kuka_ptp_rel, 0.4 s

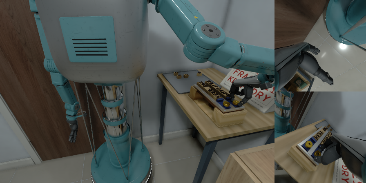R joints -54 18 79 67 94 -94 -113, -117 -578 900, 0 1 -100, 92 39 0, 9, tips 15 30 124, 15 63 126, 7 44 63. L joints -9 4 -8 23 -7 -31 28, -74 278 542, -82 -3 -57, -54 -29 79, 96, tips 15 12 123, 21 -106 124, 4 -106 125. Torso joints 418. Base. Camera -648 -204 1268, 85 8 -52, 8 -100 -3

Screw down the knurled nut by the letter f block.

R: PTP_REL {A1 1.56, A2 -8.04, A3 3.78, A4 8.48, A5 -1.11, A6 9.67, A7 18.40}
R: GRIP(0.0)
